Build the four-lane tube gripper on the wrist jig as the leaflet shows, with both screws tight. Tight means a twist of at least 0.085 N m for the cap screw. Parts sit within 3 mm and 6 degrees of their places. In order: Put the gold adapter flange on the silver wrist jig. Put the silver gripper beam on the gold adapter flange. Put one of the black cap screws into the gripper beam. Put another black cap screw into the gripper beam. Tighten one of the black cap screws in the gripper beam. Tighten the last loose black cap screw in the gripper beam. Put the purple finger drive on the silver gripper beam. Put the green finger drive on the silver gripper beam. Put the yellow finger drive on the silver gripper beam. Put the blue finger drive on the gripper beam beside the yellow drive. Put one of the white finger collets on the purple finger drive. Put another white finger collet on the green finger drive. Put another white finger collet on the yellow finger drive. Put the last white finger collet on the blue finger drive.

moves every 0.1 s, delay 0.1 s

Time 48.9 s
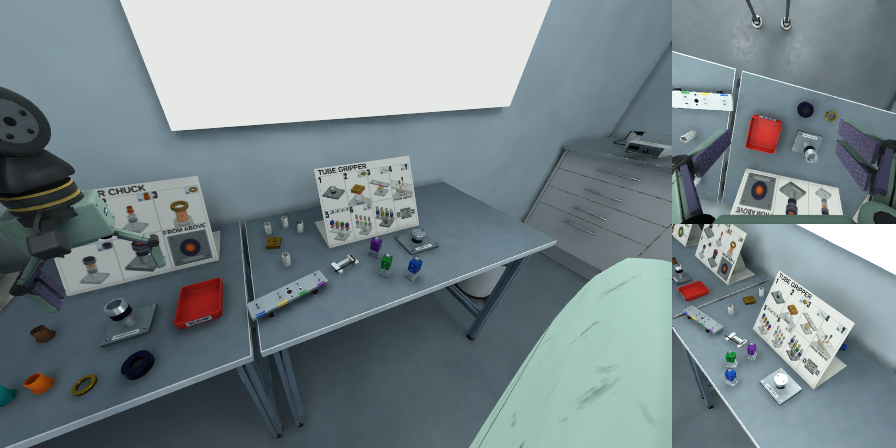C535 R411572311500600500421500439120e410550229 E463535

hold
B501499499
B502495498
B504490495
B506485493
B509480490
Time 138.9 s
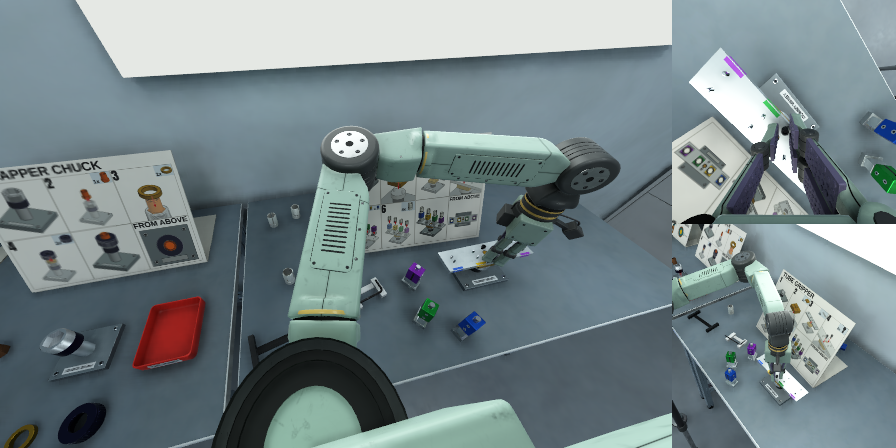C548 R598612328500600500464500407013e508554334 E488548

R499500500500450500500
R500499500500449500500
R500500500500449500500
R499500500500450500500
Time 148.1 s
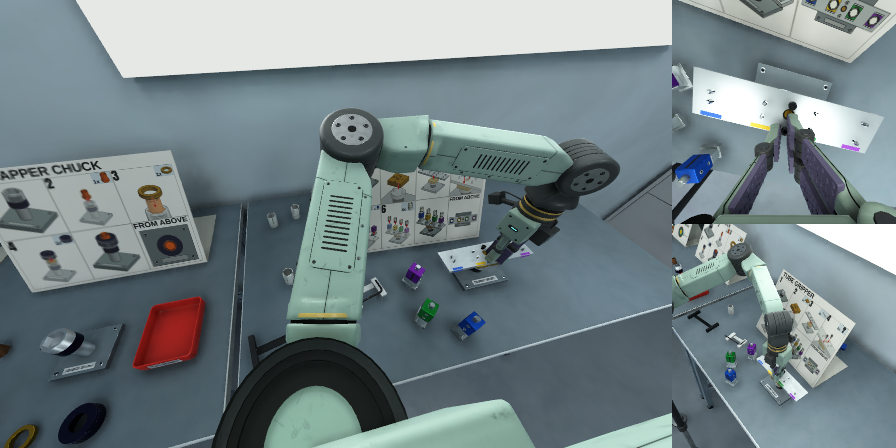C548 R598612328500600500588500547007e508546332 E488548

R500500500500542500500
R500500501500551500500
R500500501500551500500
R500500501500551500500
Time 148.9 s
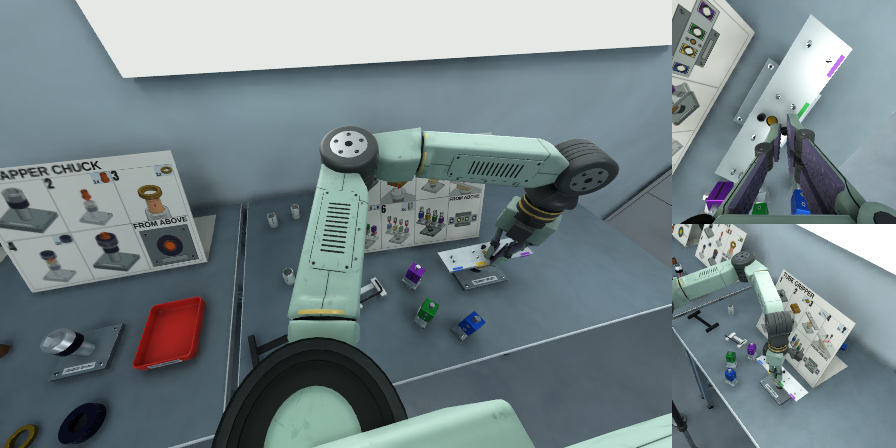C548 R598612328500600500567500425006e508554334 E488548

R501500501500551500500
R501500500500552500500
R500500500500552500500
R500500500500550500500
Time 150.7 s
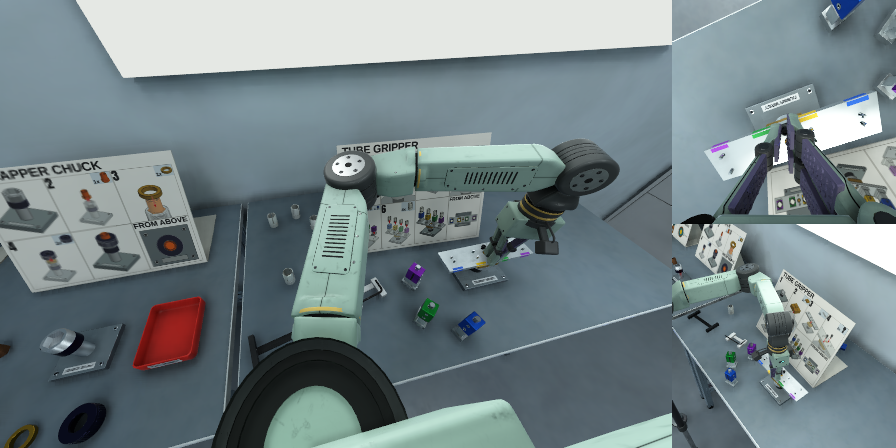C548 R599612328500600500401500512006e510566336 E488548

hold
hold
R500500500500489500500
R500500500500469500500
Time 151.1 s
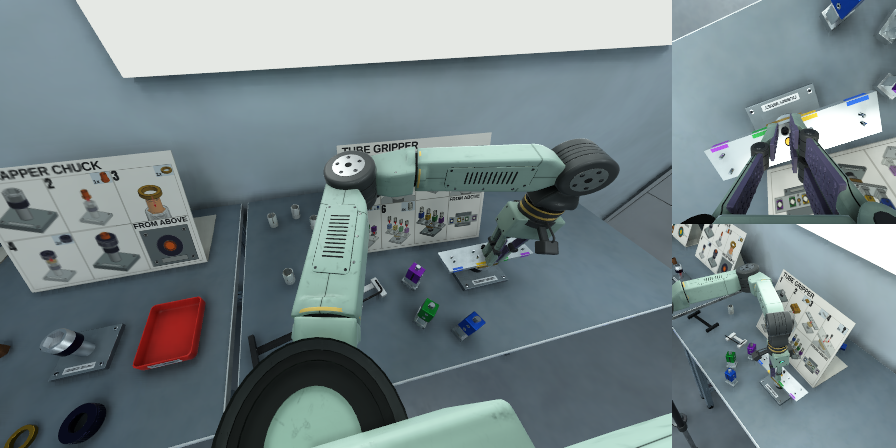C548 R599612328500600500401501512013e510566336 E488548

R500500501500454500500
R500500501500449500500
R500500501500449500500
R499500501500449500500
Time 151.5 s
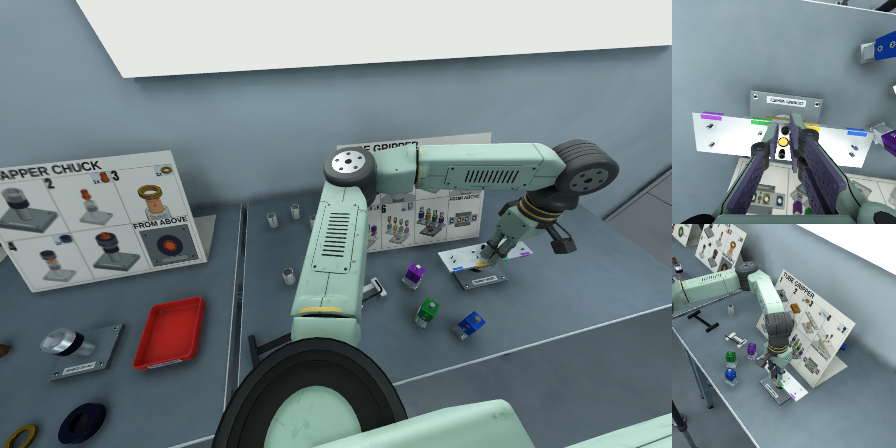C548 R599612328500600500410500457014e509564336 E488548

R499500500500450500500
R499500500500449500500
R500500500500449500500e499496499
R499500500500448500500
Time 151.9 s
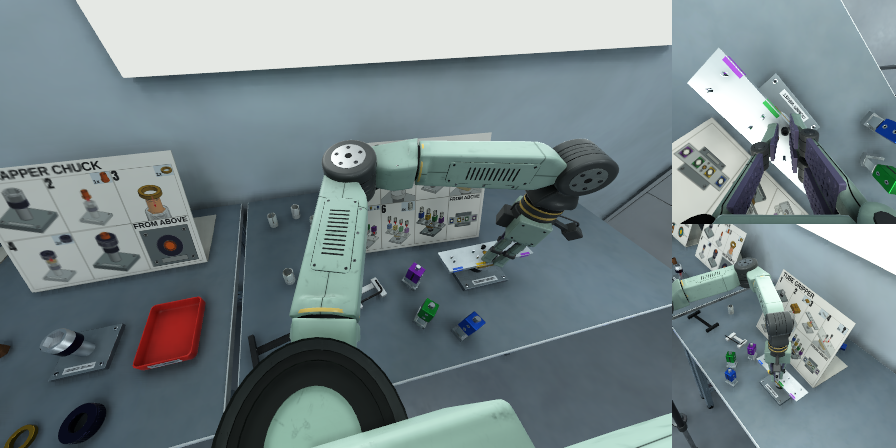C548 R598612328500600500463500407014e509560336 E488548

R499500500500448500500
R499499500500448500500
R500499500500450500500
R500500500500449500500
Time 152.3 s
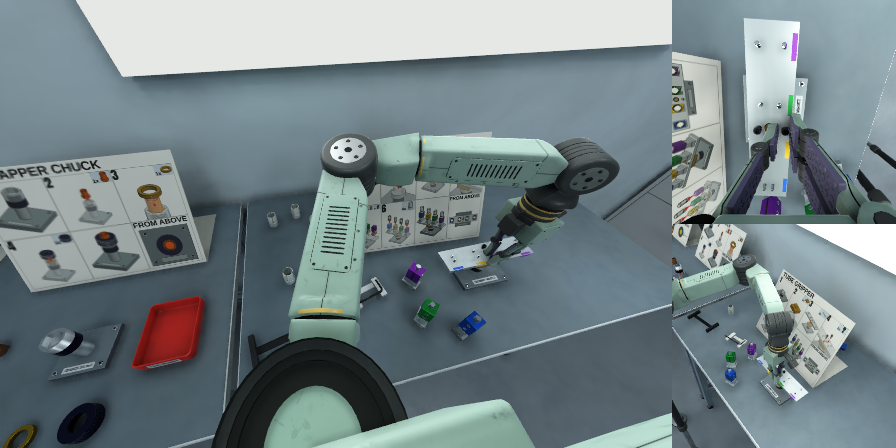C548 R598612328500600500537500407014e508557335 E488548

R500500499500448500500
R499500499500449500500
R499500499500450500500
R500500500500449500500e499492498
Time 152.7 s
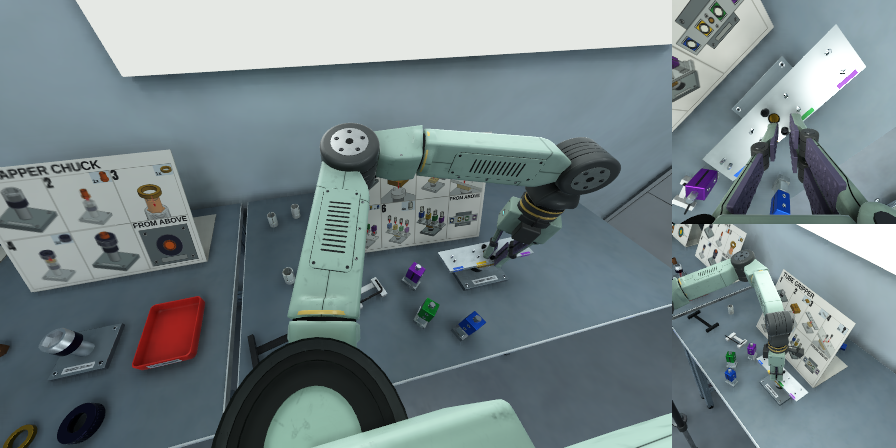C548 R598612328499600500590501457014e508552334 E488548

R501500500500450500500
R500500499500449500500
R500500499500460500500
R500500500500480500500
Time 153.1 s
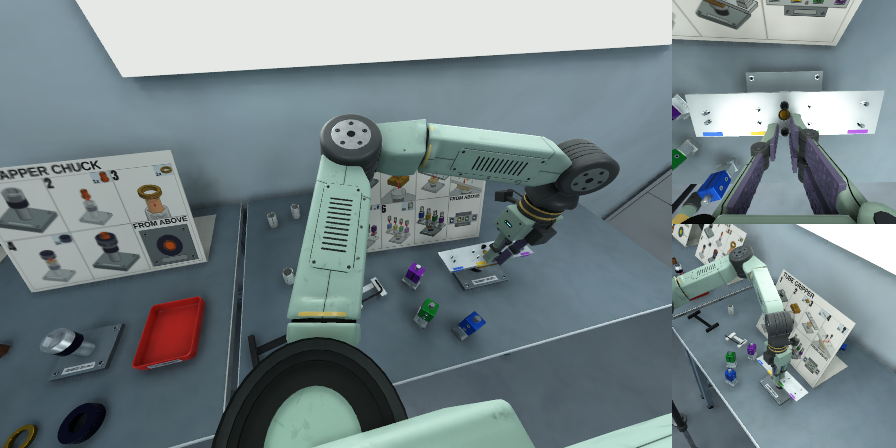C548 R598612328499600500593501537014e508547332 E488548

R500500500500494500500
hold
hold
R500500500500501500493
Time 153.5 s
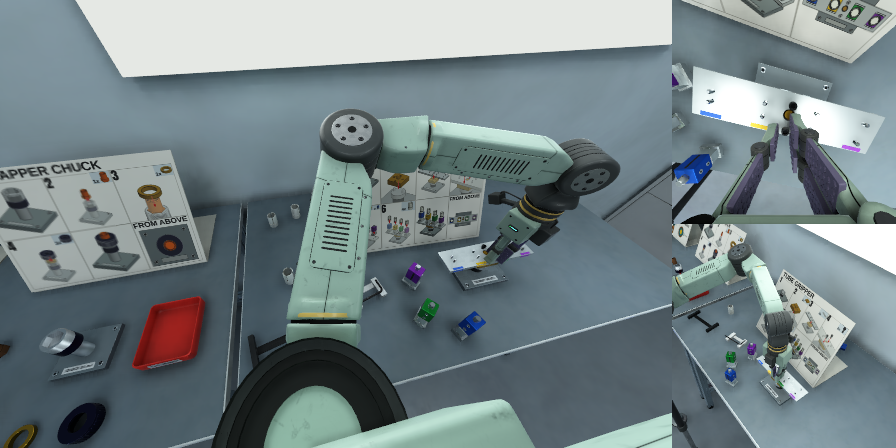C548 R598612328500600500588501547014e508547332 E488548

hold
hold
hold
hold
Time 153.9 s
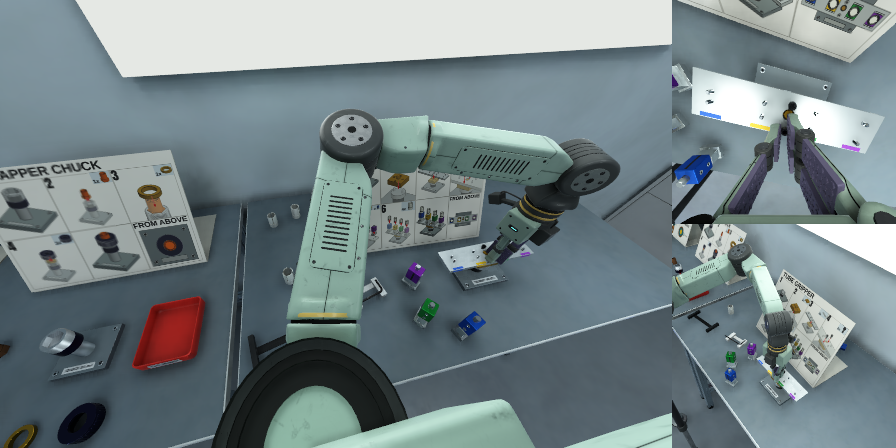C548 R598612328500600500588500547007e508547332 E488548

R500500500500500500497
hold
hold
hold
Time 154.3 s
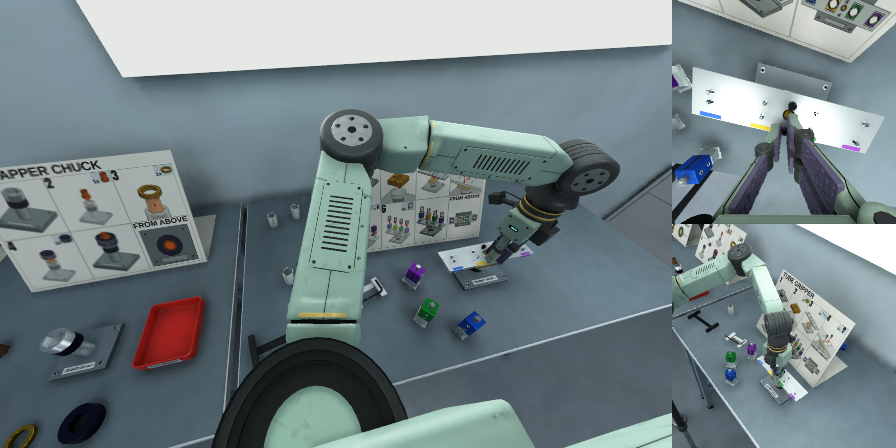C548 R598612328500600500589500547006e508547332 E488548

hold
R500500500500520500500
R500500501500541500500
R500500501500550500500
R500500501500551500500
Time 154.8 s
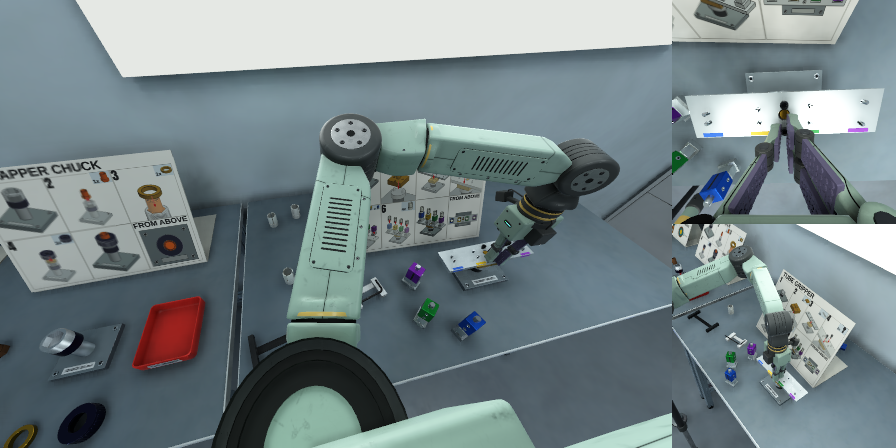C548 R598612328499600500599501510006e508549333 E488548

R500500501500551500500
R500500501500550500500
R500500501500551500500
R500500501500551500500
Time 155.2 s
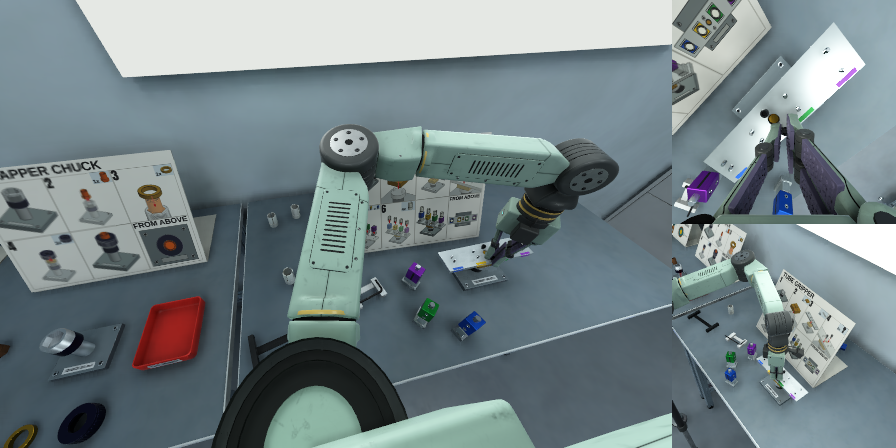C548 R598612328500600500573501432006e508554334 E488548

R501500500500550500500e501513503
R501500500500552500500
R501500500500552500500
R501499501500551500500
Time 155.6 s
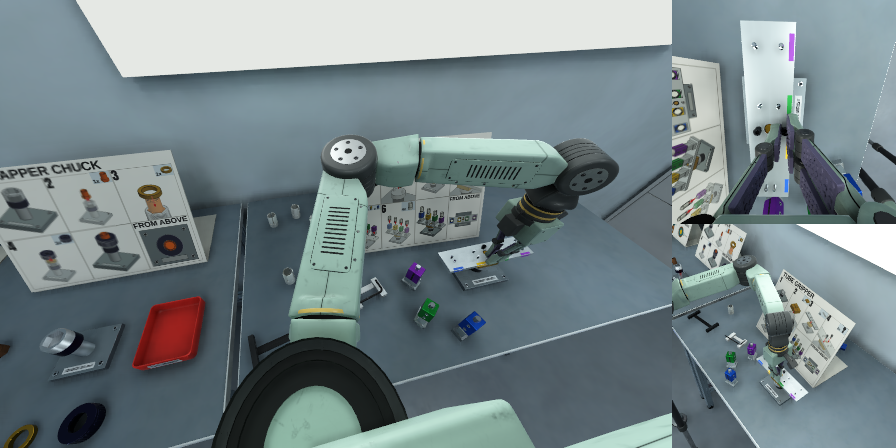C548 R598612328500600500517500401006e508558335 E488548

R501499500500551500500
R501500500500551500500
R500500500500552500500
R500500500500552500500
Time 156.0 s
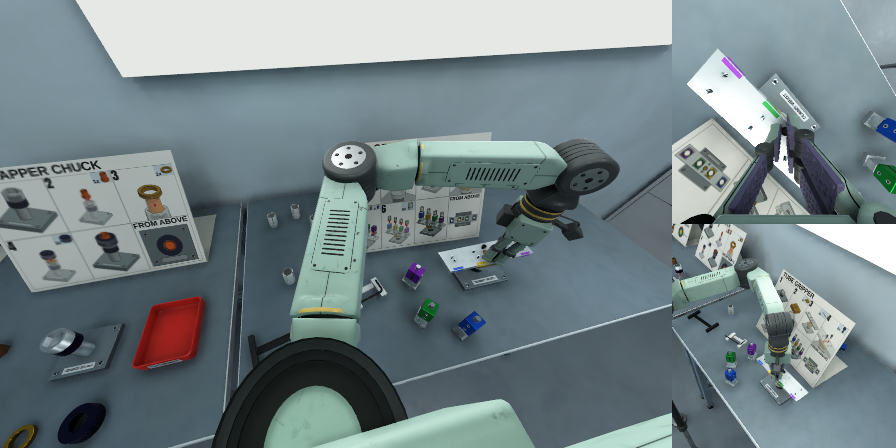C548 R599612328500600500445500417006e509561336 E488548

R500500500500550500500
R500500499500551500500
R500500499500550500500
R500500499500547500500
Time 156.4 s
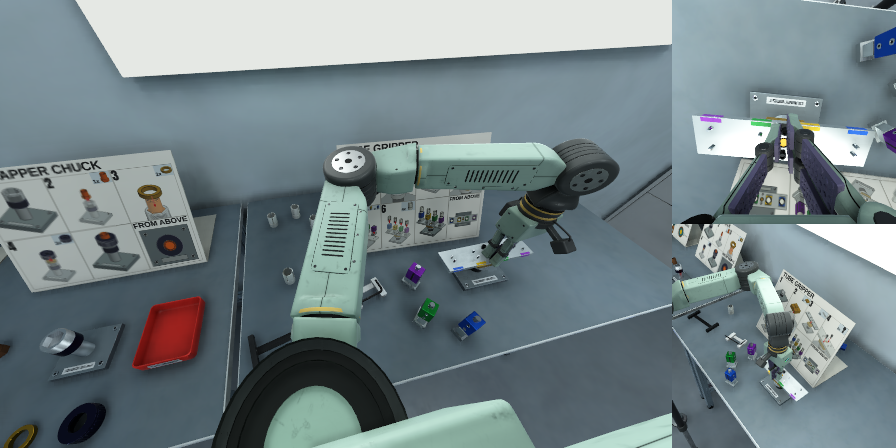C548 R599612328501600500401501484006e509564336 E488548

R500500500500531500500
R500500500500512500500e502504500
hold
hold
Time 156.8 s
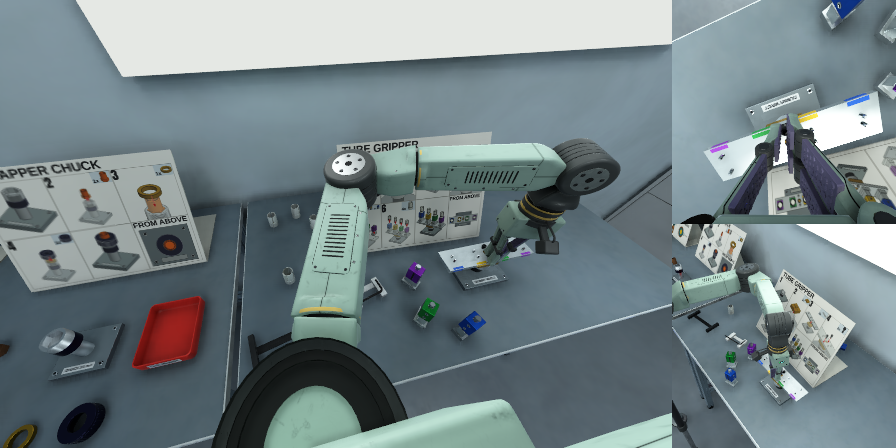C548 R599611328501600500401501513006e510565336 E488548

hold
R500500500500500500507
hold
hold
hold
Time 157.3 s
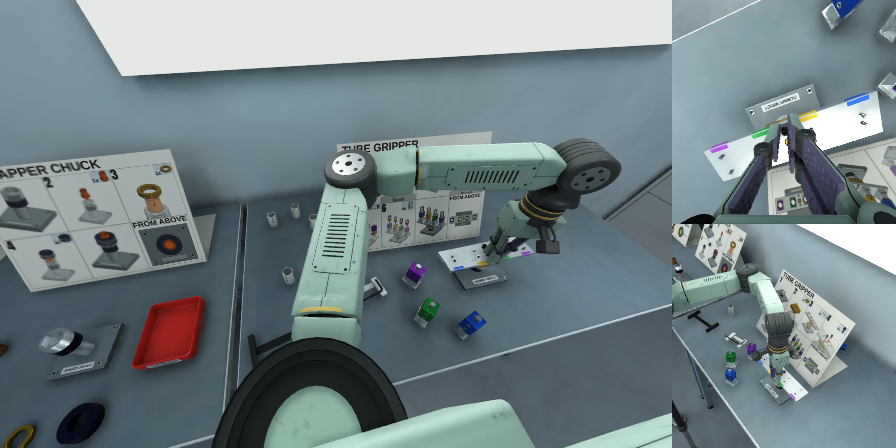C548 R599611328500600500401500513012e510566336 E488548

R500500500500496500500
R500500500500479500500
R500500501500460500500
R499500501500451500500
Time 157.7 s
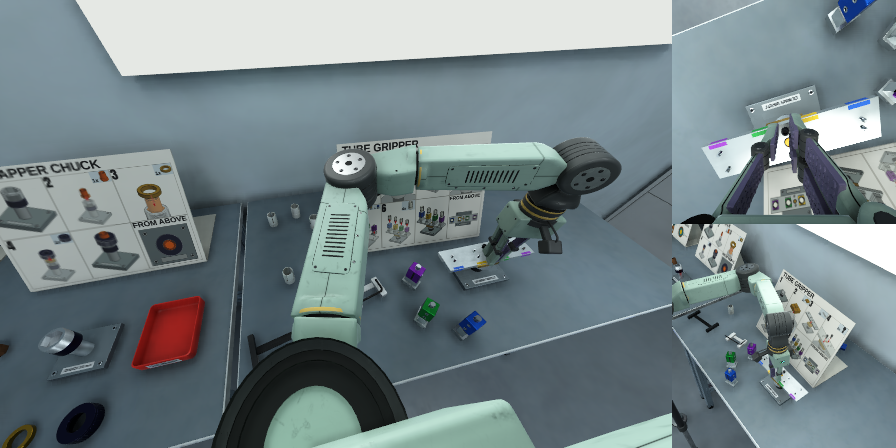C548 R599611328500600500400500492013e510564336 E488548

R499500500500449500500
R500499500500449500500e500496500
R500499501500449500500
R500500501500450500500
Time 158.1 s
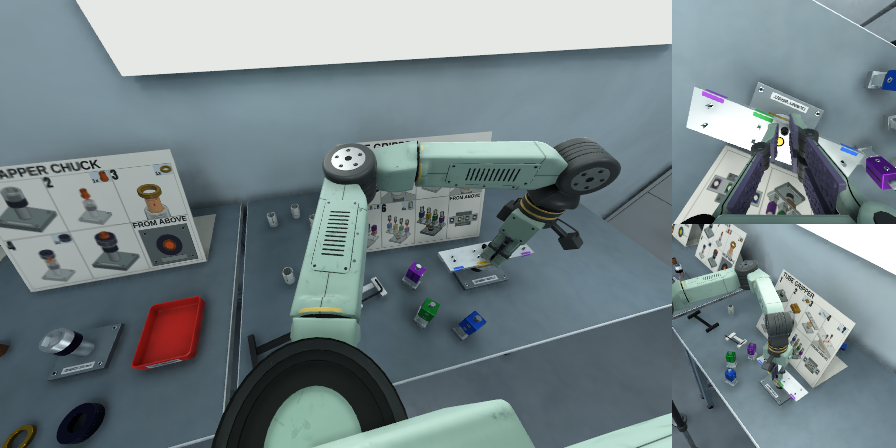C548 R598612328500600500426500433013e509563336 E488548

R499501500500449500500
R499500500500449500500
R499500500500449500500
R499500500500449500500
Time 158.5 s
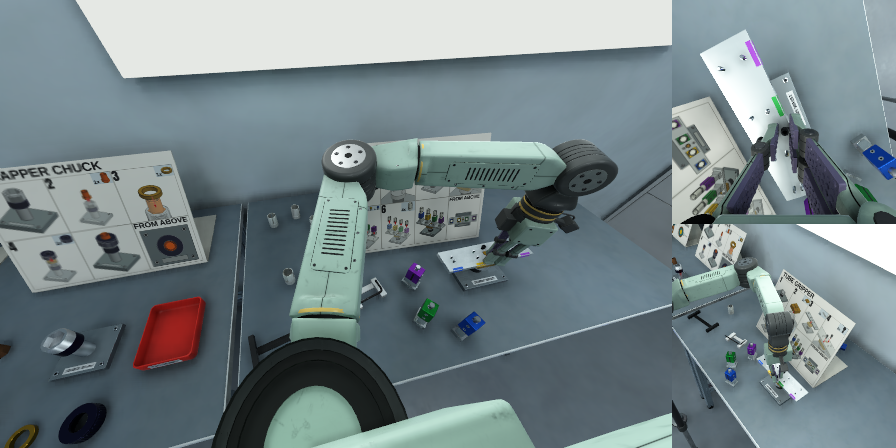C548 R598612328500600500501500400013e509559335 E488548

R500500500500449500500
R500499500500449500500
R499499500500449500500
R499500499500449500500e498493498
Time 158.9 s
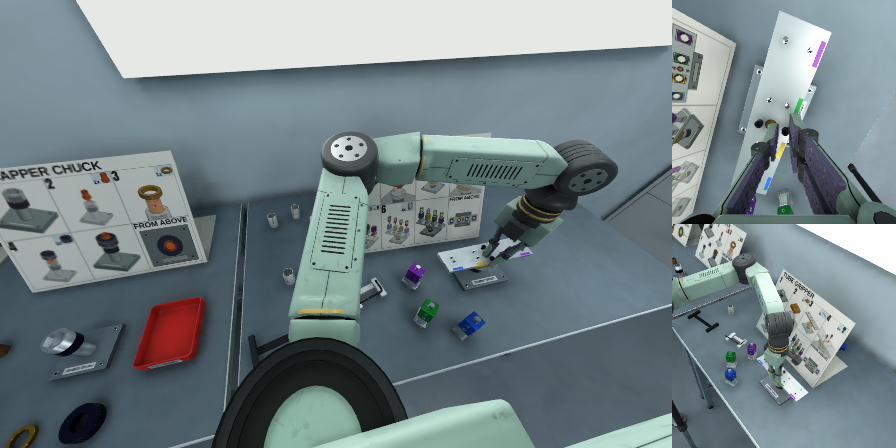C548 R598612328499600500562501421013e508556335 E488548

R500500499500449500500
R500500499500449500500
R500500500500449500500
R500500500500450500500
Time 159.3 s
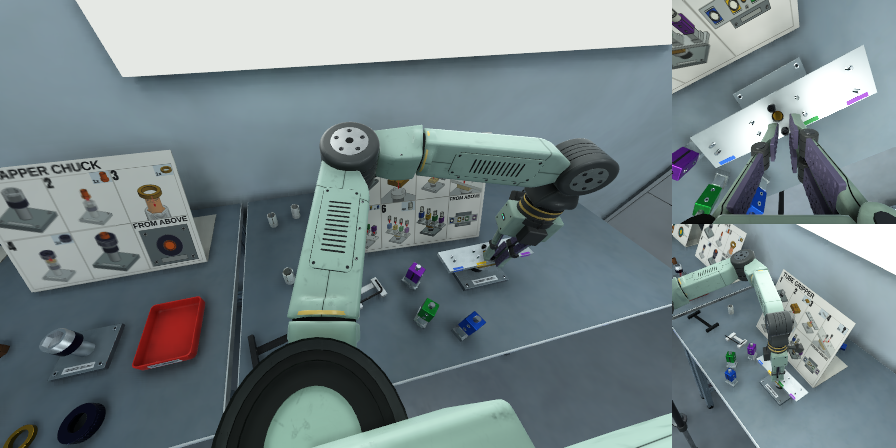C548 R598612328499600500599501485013e508552334 E488548

R500500499500452500500
R500499499500469500500
hold
hold
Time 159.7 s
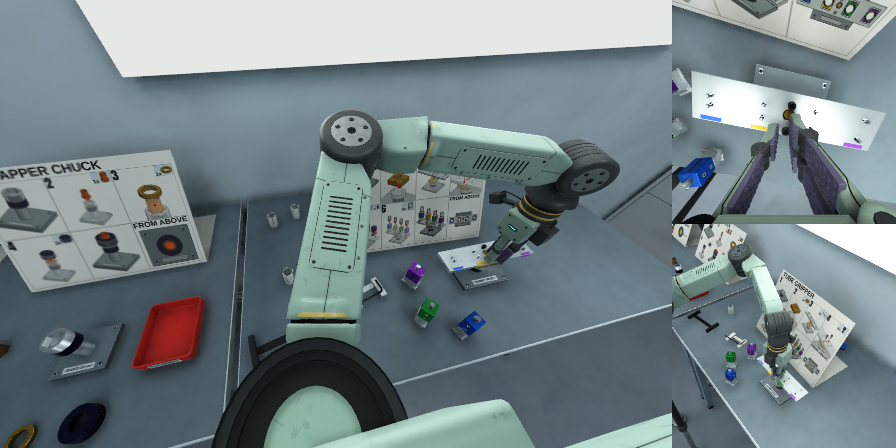C548 R598612328500600500589501546013e508547332 E488548

hold
R500500500500500500493
hold
hold
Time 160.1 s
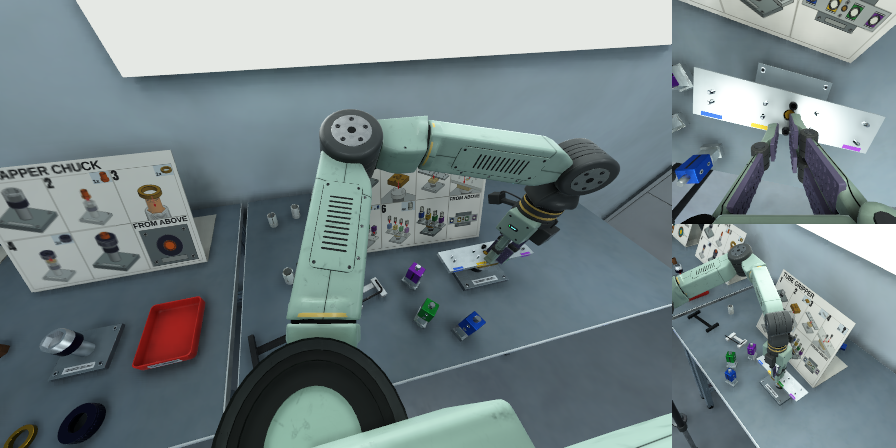C548 R598612328500600500588501547011e508547332 E488548

hold
hold
hold
hold
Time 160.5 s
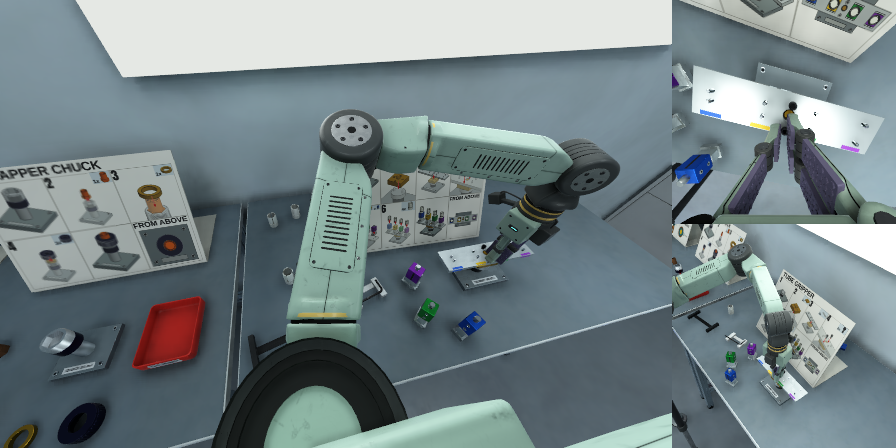C548 R598612327500600500588501547007e508547332 E488548

hold
hold
hold
R500500501500521500500
R500501501500542500500
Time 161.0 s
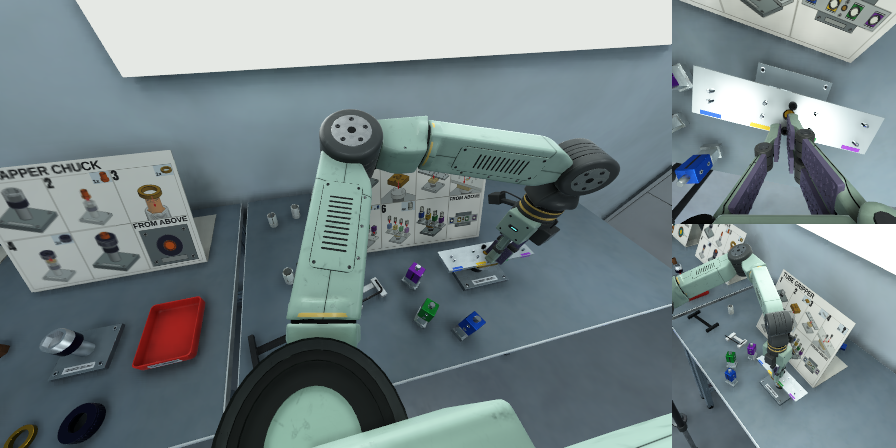C548 R598612328500600500590501544007e508548332 E488548

R500500501500550500500
R500500501500551500500
R500500501500551500500
R500500501500550500500e500514504
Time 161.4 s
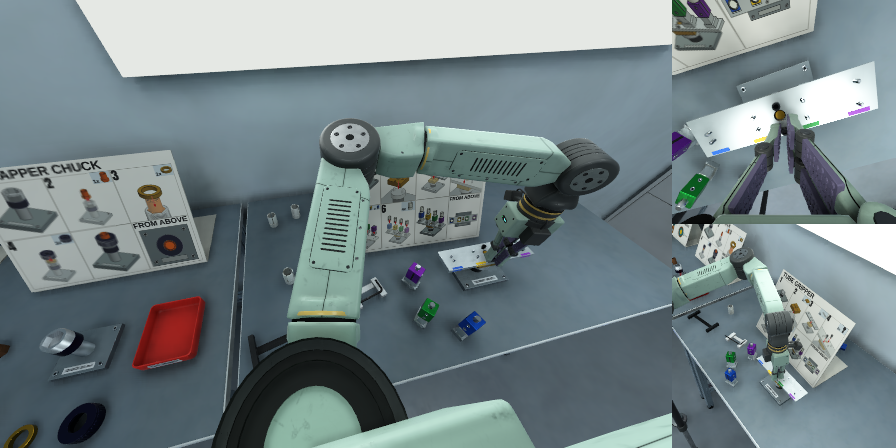C548 R598612328499600500598501481007e508551333 E488548

R501500501500550500500
R501501501500551500500
R501501501500552499500
R500501500500551500500
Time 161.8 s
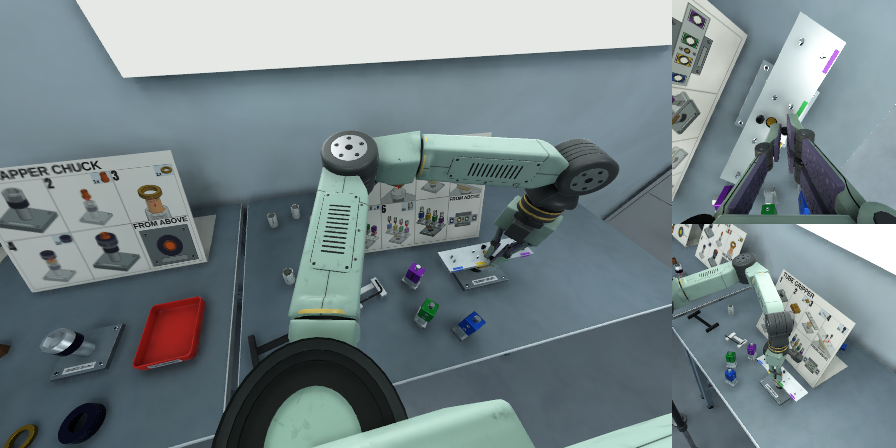C548 R598612328499600500559501420007e508557335 E488548

R500501500500551500500
R500501500500550500500
R500501500500551500500
R501501500500552500500
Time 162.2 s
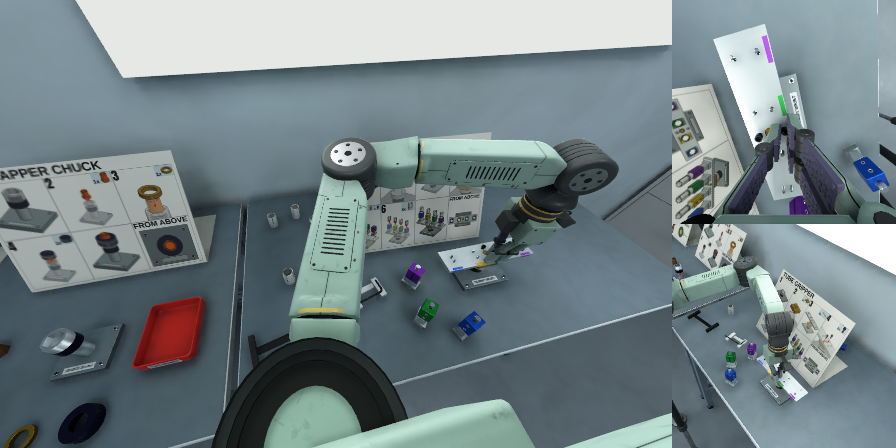C548 R598612328500600500480500402006e509561336 E488548

R501501500500552500500
R500501500500550500500
R500501500500550500500e502510501
R500501500500552500500
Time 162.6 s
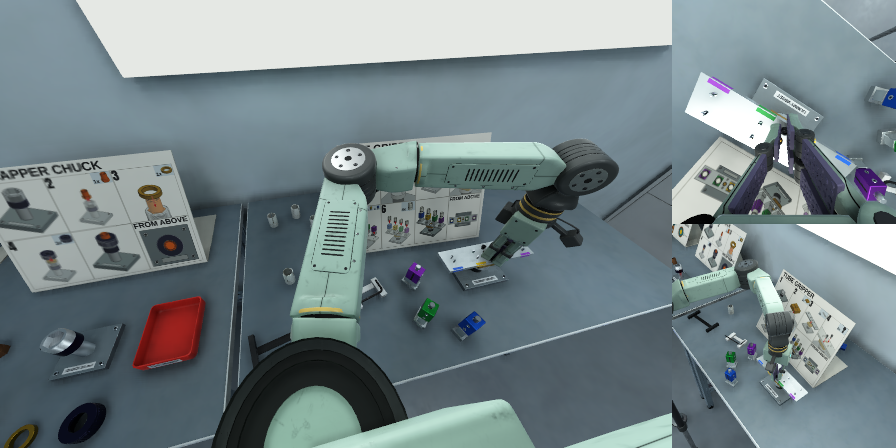C548 R599612328500600500424501435006e509563336 E488548

R500501500500551500500
R500501500500547500500
R500501500500530500500
hold
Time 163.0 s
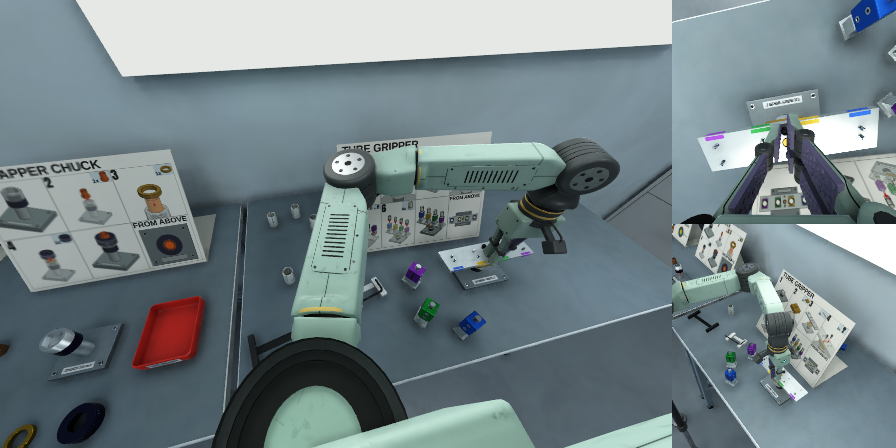C548 R599612328501600500400501503006e510566336 E488548

hold
hold
hold
R500501500500500500507
hold
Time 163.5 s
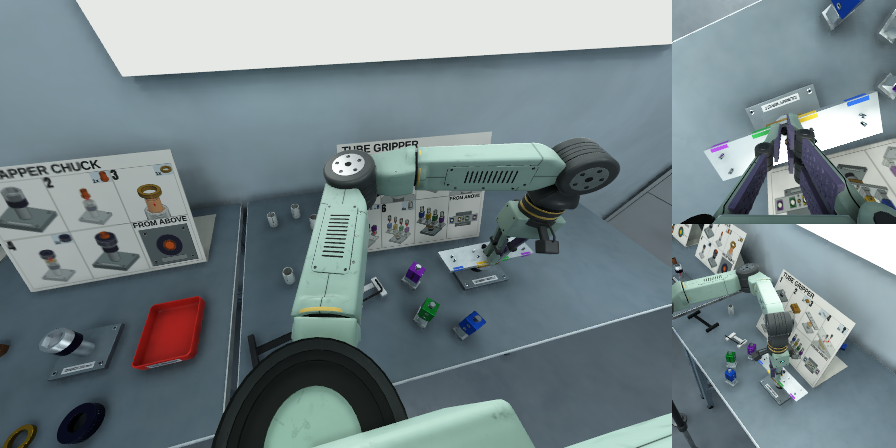C548 R599612328501600500401501512006e510566336 E488548

hold
hold
R500500500500489500500
R500499500500469501500
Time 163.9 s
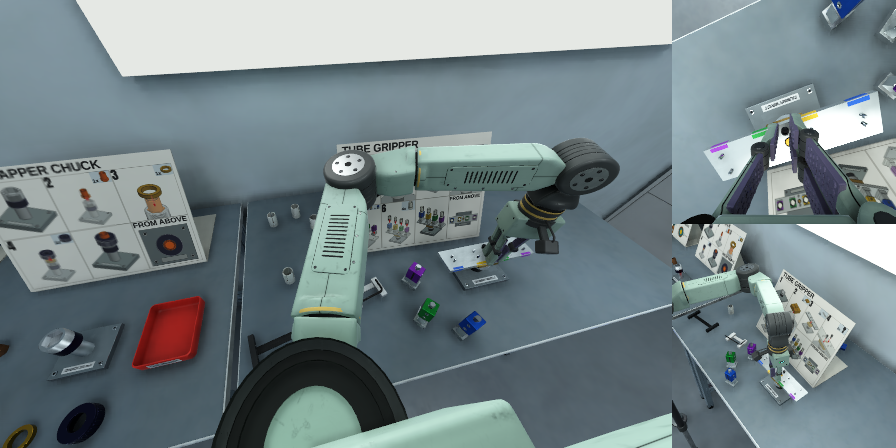C548 R599612328501600500401501511013e510566336 E488548

R500499500500454501500
R500499500500450500500
R500500501500449499500e498497500
R500500501500448500500
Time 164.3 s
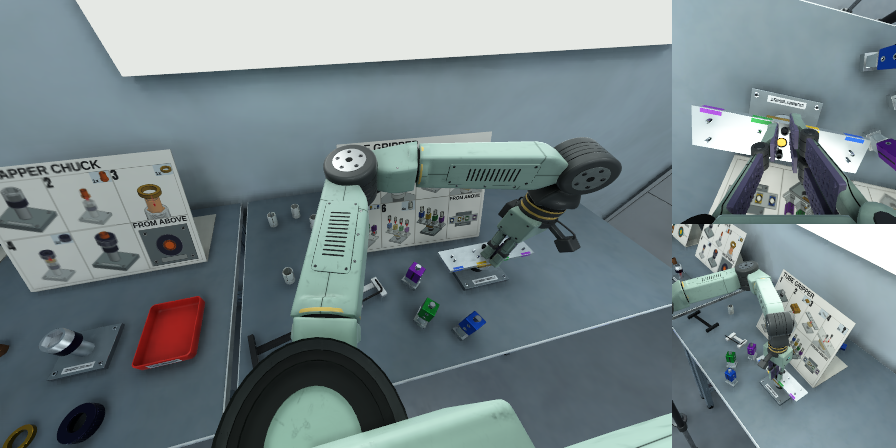C548 R599611328500600500415500448014e510563336 E488548

R500500501500449500500
R500500501500449500500
R499500500500449500500
R499500500500450500500
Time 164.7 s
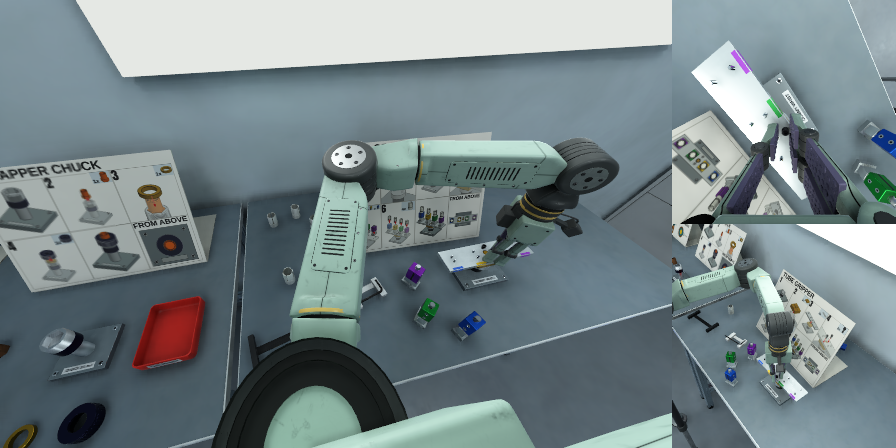C548 R599612328500600500473500404014e509561336 E488548

R499500500500449500500
R499500500500449500500e499494499
R499499500500448500500
R499499500500449500500
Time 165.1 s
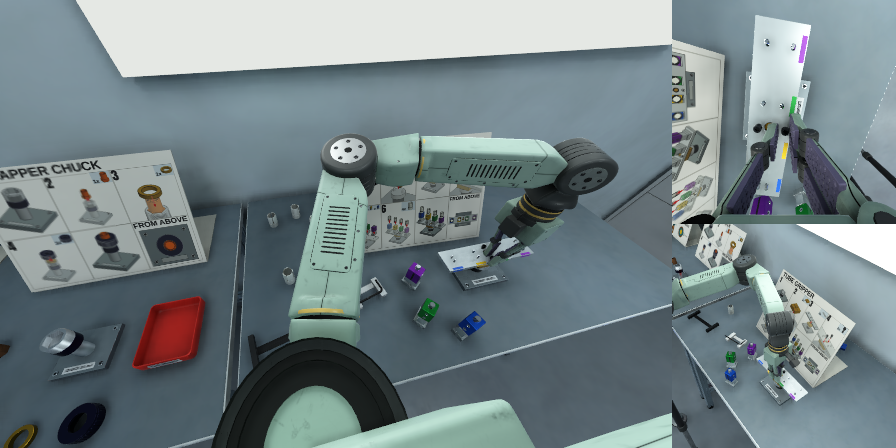C548 R598612328500600500554500416014e508557335 E488548

R500500499500450500500
R500500499500450500500
R500500499500450500500
R500500499500448500500
